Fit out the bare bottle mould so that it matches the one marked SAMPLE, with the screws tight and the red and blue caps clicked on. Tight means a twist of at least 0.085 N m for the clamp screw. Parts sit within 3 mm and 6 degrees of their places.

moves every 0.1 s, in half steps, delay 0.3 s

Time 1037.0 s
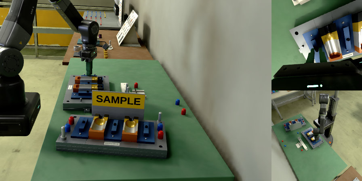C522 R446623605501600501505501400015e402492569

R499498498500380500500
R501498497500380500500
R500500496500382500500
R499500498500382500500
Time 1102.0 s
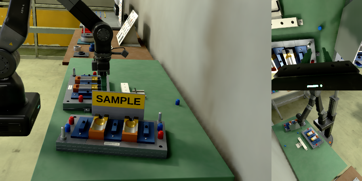C522 R477615530504600501511501401037e415487535

R534550495
R518538499
R506524499500500500500
R502510499
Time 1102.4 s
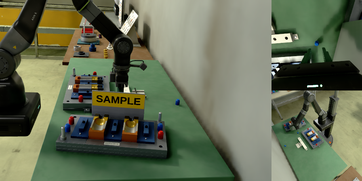C522 R489625528500600501511501401037e429495536

hold
hold
hold
hold
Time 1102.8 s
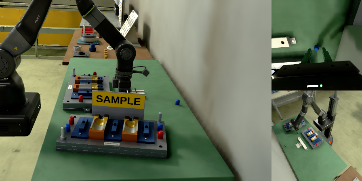C522 R491630528500600501511501401037e435498536

hold
hold
R496498500
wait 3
R500514500
R500528500
R498532501
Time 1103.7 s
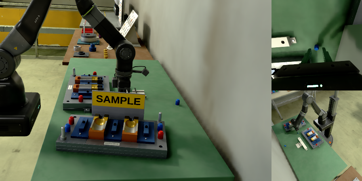C522 R491629528500600501511501401037e435498536

R498524501
R498514501
R497504499
hold
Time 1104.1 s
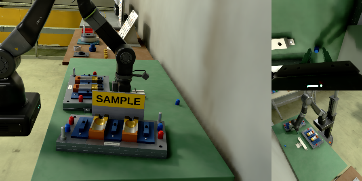C522 R491634528500600501511501401037e438501537

R497498499499500498463
hold
hold
hold
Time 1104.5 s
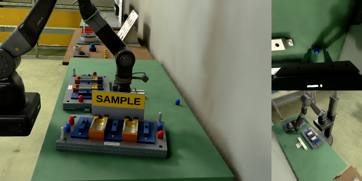C522 R491636528500600501511501401037e439502537

hold
hold
R498496501
R498488501
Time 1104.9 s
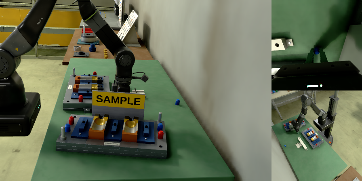C522 R491636528501600501511500401018e439502537

R498480501
R500476500
R500478500
R497486499
R497494499
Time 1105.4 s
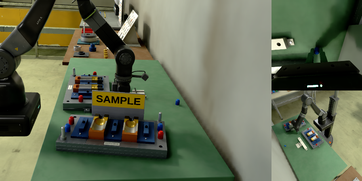C522 R491634528501600500511500401017e438500537

hold
hold
R496482500
R490462503
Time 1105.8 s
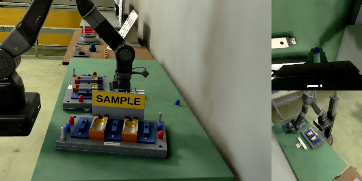C522 R491631528501600501511500401017e436499537

R474442507
R457434513
R434434521
R414446527
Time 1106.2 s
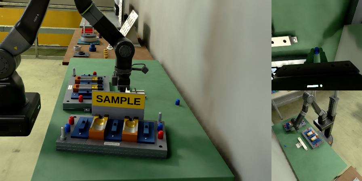C522 R490626529501600501511500401017e433497536

R406472532
R408500533
R429526524
R453542515
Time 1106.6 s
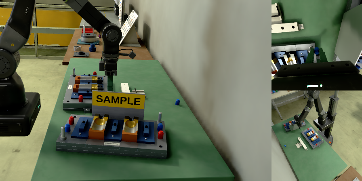C522 R475613533502600500511500401017e415487536

R474540507
R484528504
R492514502
hold
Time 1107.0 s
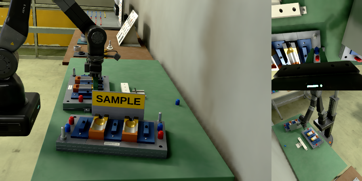C522 R461620538501600500511500401017e408485538

hold
hold
R498504497
R500510496502502499500
R498514497
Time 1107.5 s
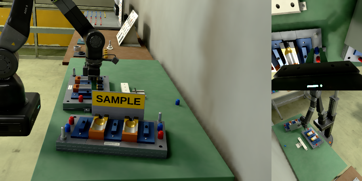C522 R460622538501600500511500401017e411486539

R499512498
R497512499
R500512500
R500512500
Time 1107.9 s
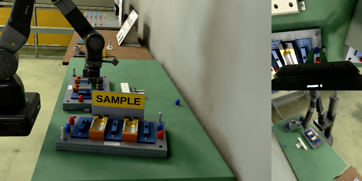C522 R460624538501600501510501401017e412487540

R500512500
R499510498499500498500
R499510498
R500510500
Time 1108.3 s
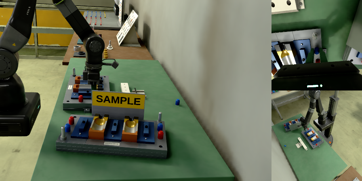C522 R460627538501600501510501401017e415488540

hold
R499506498
R499502498
R499498498
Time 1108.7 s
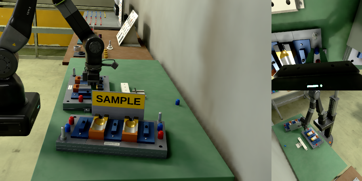C522 R460628538502600501510501401017e416488541

hold
R499496498
hold
hold
R500496500500500500515
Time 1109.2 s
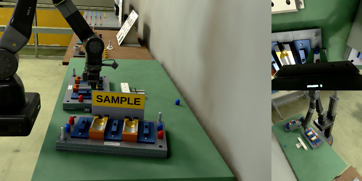C522 R460628538502600501510501401017e415488541

R500496500500500500513
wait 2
R497498499
hold
R499490498500500500506
R502470499
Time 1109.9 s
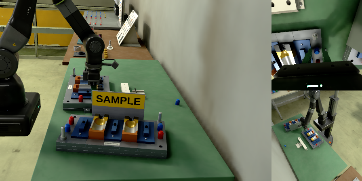C522 R460627538502600501510501401030e415488541

R516452505
R543442511
R573448516501500497500
R595464523
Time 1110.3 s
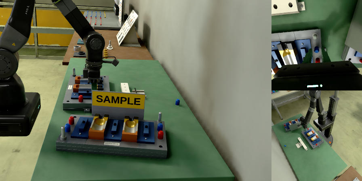C522 R462622538502600501510501401037e411486539

R611484527500500496500
R620498529
R621506529500498496500
R622510526502498495500
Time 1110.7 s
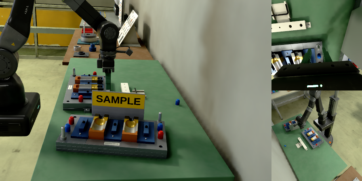C522 R478614542503600501510501401036e412487539

R620514527502500495500
R619520528502500495500
R616524527502500495500
R612528524502500495500
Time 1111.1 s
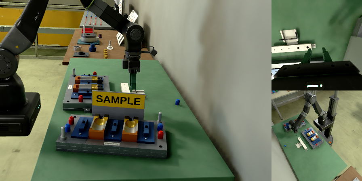C522 R504615548506600501511501401036e429496544

R609532524501500493500
R609534526
R599532525500500496500
R583528522500500496500
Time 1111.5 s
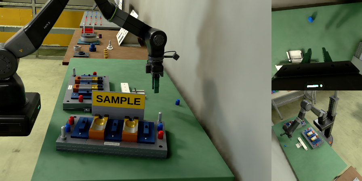C522 R529621554508600502511501401036e446510548

R563520518502500495500
R544512512
R526506506
R512502500
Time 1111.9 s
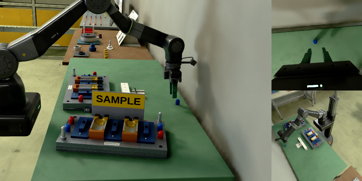C522 R549628560511599502511500401036e460527552

hold
hold
hold
R497514499
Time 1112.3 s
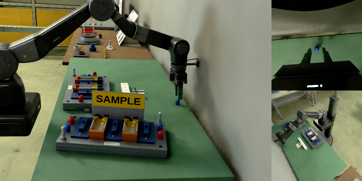C522 R555629561512599502511501401036e464533553

R496528500
R496532500
R496524500
R497512499
hold
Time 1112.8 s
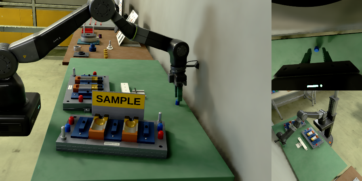C522 R554632561512599502511501401036e464535553

hold
R497498499500500500463
hold
hold
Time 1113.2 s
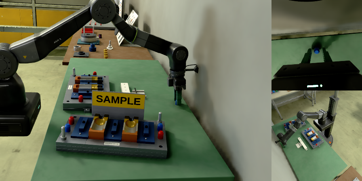C522 R554636561512599502511501401036e465536554

hold
hold
hold
R499496498
R499488498
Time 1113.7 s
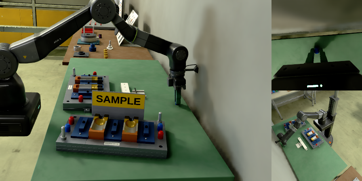C522 R554636561512599502511501401018e465536554

R499480498
R497474499
R497476499
R497484499
hold
